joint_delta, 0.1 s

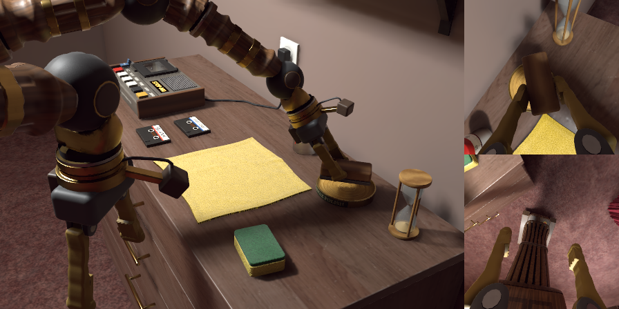R joints 115 7 71 92 114 75 -103, 430 24 208, 0 0 -100, 0 -100 0, 100. L joints 108 39 10 55 1 -21 -40, 645 535 79, 57 1 -82, 3 -100 0, 43. Torso joints 415. Camera 684 -327 589, -25 83 -50, 96 29 0

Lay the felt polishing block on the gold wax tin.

R500500500500500500500500 L477451431472532529626490
